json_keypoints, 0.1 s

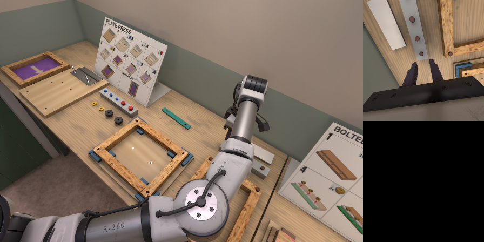R 860 -149 107, 0 1 -100, -100 -4 0, 30. Base. Camera 390 -248 644, 55 39 -74, 65 -76 8
{"arm": {"points": [860.5, -149.7, 227.1, 885.6, -147.9, 107.1, 835.3, -150.0, 107.1]}, "base": [0.0, 0.0, 0.000]}

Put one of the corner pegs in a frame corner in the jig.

{"arm": {"points": [861.5, -151.8, 221.1, 886.5, -149.9, 101.1, 836.2, -152.1, 101.1]}, "base": [-0.2, 0.0, 0.000]}
